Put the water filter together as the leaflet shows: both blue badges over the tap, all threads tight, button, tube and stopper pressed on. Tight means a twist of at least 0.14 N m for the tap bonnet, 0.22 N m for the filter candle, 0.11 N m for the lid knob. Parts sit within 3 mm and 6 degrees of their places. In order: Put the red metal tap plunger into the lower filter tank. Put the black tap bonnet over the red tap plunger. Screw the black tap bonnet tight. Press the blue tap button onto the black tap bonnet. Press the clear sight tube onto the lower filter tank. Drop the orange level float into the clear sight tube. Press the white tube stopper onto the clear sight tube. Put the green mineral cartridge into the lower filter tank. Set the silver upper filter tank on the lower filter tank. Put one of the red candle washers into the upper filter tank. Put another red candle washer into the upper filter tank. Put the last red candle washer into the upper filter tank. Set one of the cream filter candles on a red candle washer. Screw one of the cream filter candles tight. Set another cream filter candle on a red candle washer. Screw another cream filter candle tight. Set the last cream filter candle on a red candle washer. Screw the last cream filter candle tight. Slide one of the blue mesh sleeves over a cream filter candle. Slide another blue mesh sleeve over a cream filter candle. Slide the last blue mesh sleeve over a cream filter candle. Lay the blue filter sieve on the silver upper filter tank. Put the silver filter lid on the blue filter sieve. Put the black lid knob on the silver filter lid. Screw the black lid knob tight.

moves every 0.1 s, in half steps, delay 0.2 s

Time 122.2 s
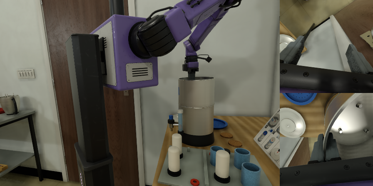C510 R571538468500600499494499400007e577447392 L491528546500600500449500586094e413504540

hold
hold
hold
hold
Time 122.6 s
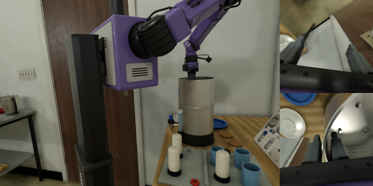C510 R571538467500600499493499400024e577447392 L491528546500600500449500586094e413504540

R500500500
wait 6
R500472500
R501438501
R503392500
R506362500
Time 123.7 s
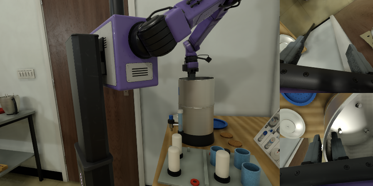C510 R571537467500600499493499400024e576445392 L491528546500600500449500586094e413504540

R530354496500502500500
R561366493500504500500
R606400488499508499500
R643438483499512499518
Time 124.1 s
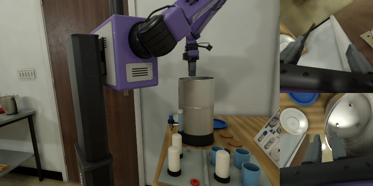C510 R573517467501600499493499400024e572438387 L491528546500600500449500586094e413504540

R667480473499516496500
R676512465499518496500
R670542451499522493500
R659564436499522493500
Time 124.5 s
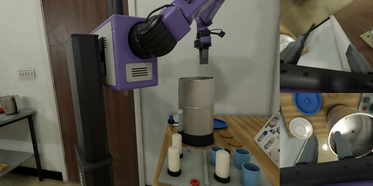C510 R593507465501600499487499401042e573440385 L491528546500600500449500586094e413504540

R639586419499524493500
R617604405499524493500
R586618390497526491500
R555628379499526490500e520538427
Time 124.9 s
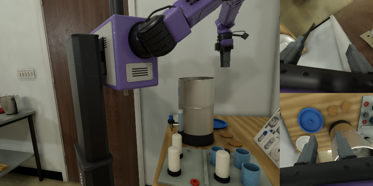C510 R617516456504600498476499403042e579447382 L491528546500600500449500586094e413504540

R520632371497524491500
R490630370499522493500
R464624372499520493500
R446622374499518496500
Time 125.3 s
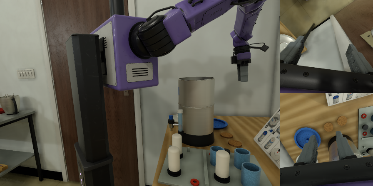C510 R626535438508600496463499407042e581453370 L491528546500600500449500586094e413504540

R432618376499518496500
R420618379497516497500
R413616383499516496500
R408614389499514499500
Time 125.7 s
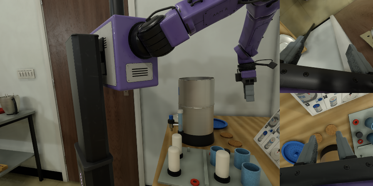C510 R618554419510599494454500411042e580457355 L491528546500600500449500586094e413504540

R412614399499512499500
R420612416499510499500
R443610442
R465606467
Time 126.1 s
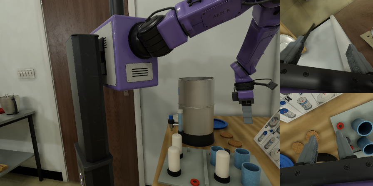C510 R605572402511599493447500415042e578464345 L491528545500600500449500586094e413504540

R483594486
R494578494
R499550499
hold
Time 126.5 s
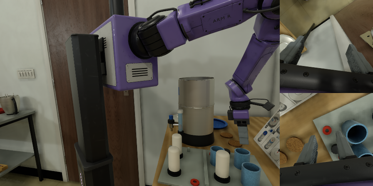C510 R600587396511599492445499416042e581471347 L491528546500600500449500586094e413504540

R500510500
hold
hold
hold
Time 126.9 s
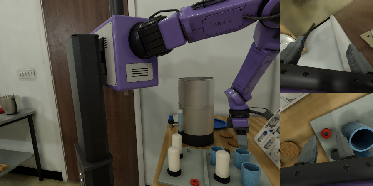C510 R599592396511599492445500416042e582473348 L491528545500600500449500586094e413504540

R501520501
R503540503
R503552503
R501548501
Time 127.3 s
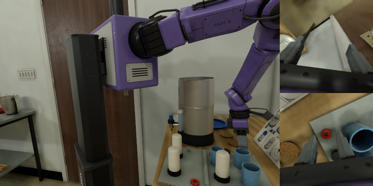C510 R600594396511599492445499416042e583474350 L491528546500600500449500586094e413504540

R500532500
hold
R500506500
hold
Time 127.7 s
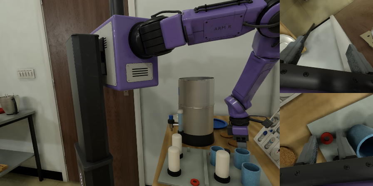C510 R600601396511599492445499416042e584478352 L491528546500600500449500586094e413504540

hold
R500500500500500500483
hold
hold
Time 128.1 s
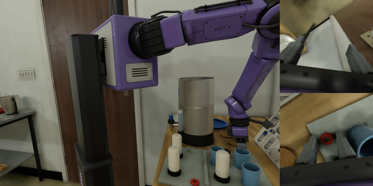C510 R600601396511599492445500416040e584478353 L491528546500600500449500586094e413504540

hold
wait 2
R500470500
R501436504
R504392521500496500500e479434470
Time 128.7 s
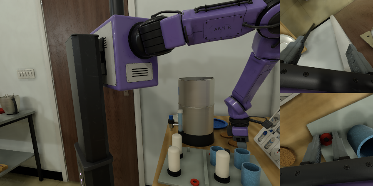C510 R600601396511599492445500416027e584478352 L491528546500600500449500586094e413504540

R508362543500494500500e476420476
R514346568500488500500e480414500
R519340591500486500500
R522346611499482501500
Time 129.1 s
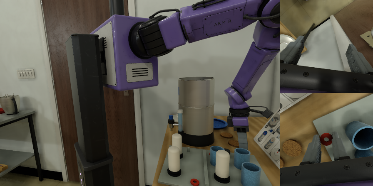C510 R601585400512599493447500415027e581468348 L491528545500600500449500586094e413504540

R524350622499480501500
R526358632499478501500
R526362637500476500500
R526368643500476500500
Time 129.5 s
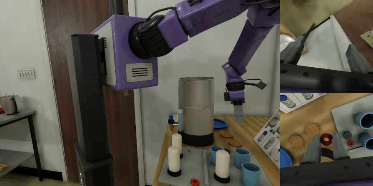C510 R604562416513599494455500411027e580456355 L491528546500600500449500586094e413504540

R527372647500476500500
R527378650500476500500
R530382653501474501500
R530386656501474501500
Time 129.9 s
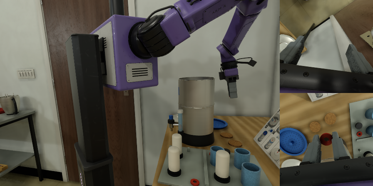C510 R608542437513599495466499406027e580449370 L491528545500600500449500586094e413504540

R530390659501474501500
R528398657500474500500
R528410652501476499500
R523434629501478499500
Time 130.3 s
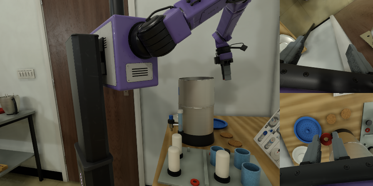C510 R613525460513599496479499402027e578447389 L491528546500600500449500586094e413504540

R519456602503484500500
R514478562501490499500
R508490531
R506498509501498499500
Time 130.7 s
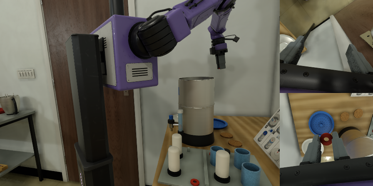C510 R616515480513599498490499401027e574451406 L491528546500600500449500586094e413504540

hold
hold
R500500500
B500500499
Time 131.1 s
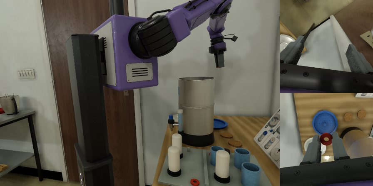C510 R617514482514599498491500400027e573451408 L491528545500600500450500586094e413504540

B500500490
B500500474
R501500496 B500500455
R504500493 L504498496 B500500440
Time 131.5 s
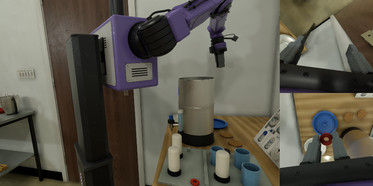C510 R618514479514599498489500401027e573451405 L494529545500600500452500588094e416504542

B500500431
R503500494 L504498496 B500500428
R500500497 L501500499 B500500432
B500500442
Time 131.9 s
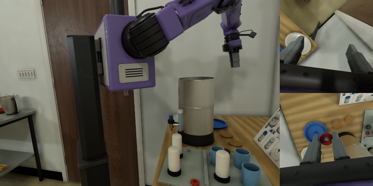C510 R627514451513599496471500404027e569451387 L516528538500600500468500595094e438503549

B500500457
B500500476
R499500504 L497500503 B496500494
R499498507 L496500504 B485500509
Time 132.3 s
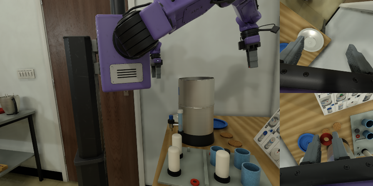C510 R629514430512599495459500409027e563451374 L531528531500600500480500598094e455503552

B469499518
B455499526
R483490500 B444498531
B438498533
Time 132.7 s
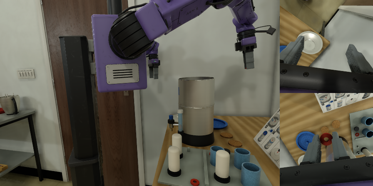C510 R620515435512599495463499407027e555451376 L518529532499600500477500597094e440503549

L494498497 B436498534
R503502500 B440498531
B448499528
B460499521
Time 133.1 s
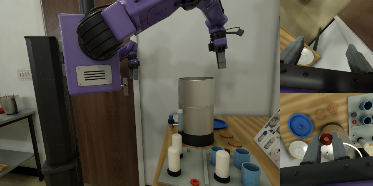C510 R592513443513599496471500404027e535451378 L481528530500600500468500595094e404504540

L506502500 B475500512
R509504497
L513502502
hold
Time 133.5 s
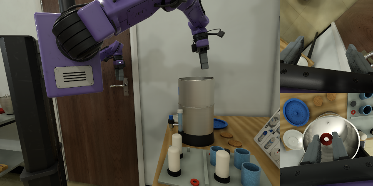C510 R579513445514599497475500403027e525451379 L465528527501600500464500593094e388504534

hold
hold
hold
R497498500
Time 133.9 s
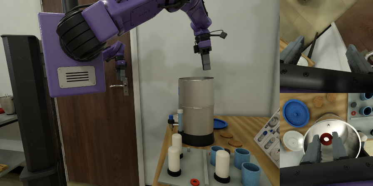C510 R581514445513599496475500403027e526451378 L467528528500600500464500593094e389503535

hold
hold
hold
hold
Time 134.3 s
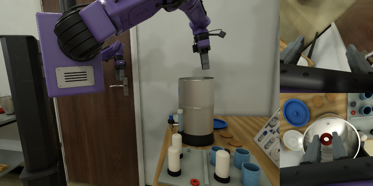C510 R581514445513599496475500403027e526451378 L467528528500600500464500593094e389503535

hold
hold
hold
R500520497
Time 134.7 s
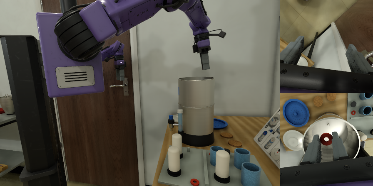C510 R581514445513599496475500403027e526451378 L467528528500600500464500593094e389503535

R499540496
R496552493
R497552494
R499538496
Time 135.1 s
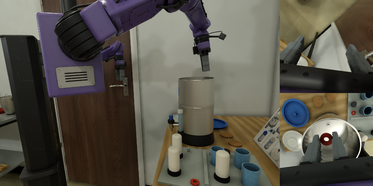C510 R581518445513599496475500403027e527453378 L467528528500600500464500593094e389503535

hold
R499508499
hold
hold
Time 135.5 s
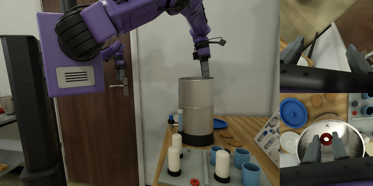C510 R581523444513599496475500403027e528454377 L467528528500600500464500593094e389503535

hold
R500514500
R501528499
R501550499
R501566499
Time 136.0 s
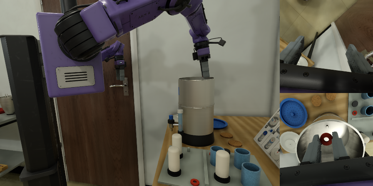C510 R580523444513599496475500403027e528455377 L467528528500600500464500593094e389503535

R501580499
R500588500
R500592500
R500590500
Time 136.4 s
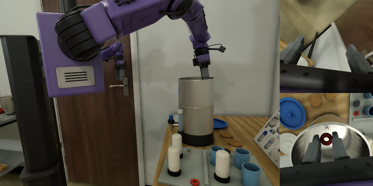C510 R581533444513599496475500403027e530460377 L467528528500600500464500593094e389503535

R500576500
R500558500
R500540500
R499530499
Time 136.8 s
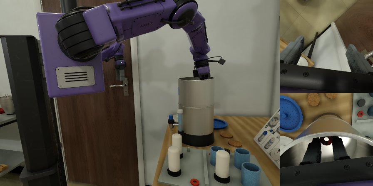C510 R581546444513599496475500403027e532466379 L467528528500600500464500593094e389503535

R499524499
R499522499
R500522500
R501518499
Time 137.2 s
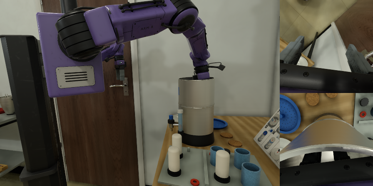C510 R581551444513599496475500403027e532468379 L467528528500600500464500593094e389503535

R501514499
R501512499
hold
hold
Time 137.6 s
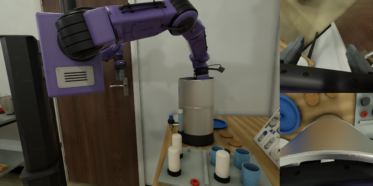C510 R580554444513599496475500403027e532470379 L466528528500600500464500593094e389503535

hold
R500500500500500500508
hold
hold
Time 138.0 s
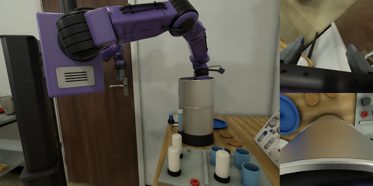C510 R581554444513599496475500403027e532470379 L467528528500600500464500593094e389503535

hold
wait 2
R500470500
R501438499
R501390499
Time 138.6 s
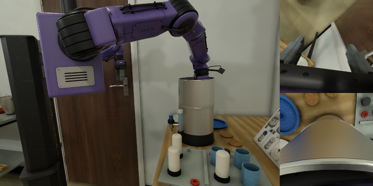C510 R581554444513599496475500403035e532470379 L467528528500600500464500593094e389503535

R499358496500498500500
R489338483500482500500
R479338464500460500507
R468368436500430500500e478410401
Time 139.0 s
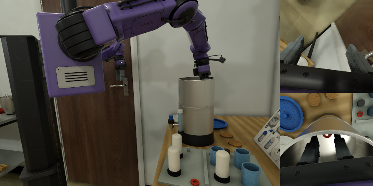C510 R581536444514599497477500403035e530460376 L467528528500600500464500593094e389503535

R457406413500404500500
R446452396499386501500
R442488389499376501500
R440516388499374501500
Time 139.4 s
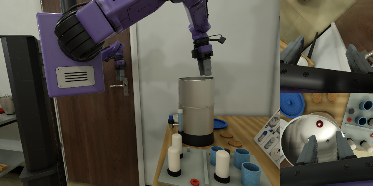C510 R575518433514599503518500402042e527448359 L467528528500600500464500593094e389503535

R439536389499372501500
R437552388499372501500
R436564386499372501500
R436576386499372501500
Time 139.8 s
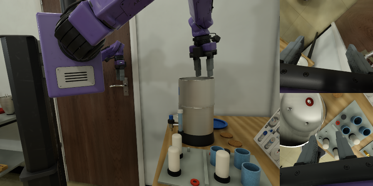C510 R567522416510599510574500433042e525449337 L467528528500600500464500593094e389503535

R436586386499372501500
R437596385499372501500
R437608385500372503500
R437620385500374503500
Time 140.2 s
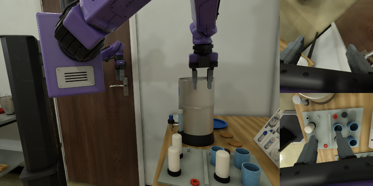C510 R558533399502599514600499493042e520457319 L467528528500600500464500593094e389503535

R437632385500376503500
R440642391499382501500
R443650396500388500500
R450658409500400500500
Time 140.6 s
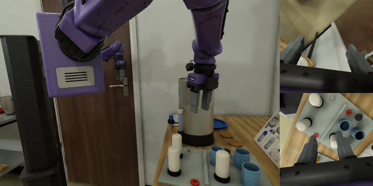C510 R549552382492599512584500555042e514467307 L467528528500600500464500593094e389503535

R457660419500414500500
R467656437497434500500
R476644453499452499500
R485614473499470499500
